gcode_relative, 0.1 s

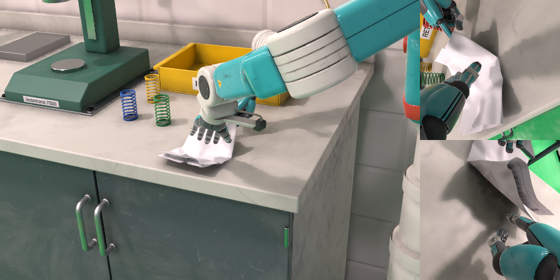R 364 6 859, -10 -10 -99, 69 72 -14, 0, tips 20 55 58, 17 92 67, 3 27 42, -7 24 39, -14 25 36. L 356 197 889, 16 28 -95, -40 90 19, 19, tips 36 -69 49, 18 -95 64, 3 -100 69, -11 -96 64, -26 -82 55. Camera 6 912 1324, 39 -80 -45, -91 -42 -4

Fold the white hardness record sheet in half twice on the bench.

T2 G91 G1 X2.2 Y3.1 Z-3.7 A-0.1 B0.0 C-2.0 S17.9
T2 M100 (middle) -0.5 1.2 1.6
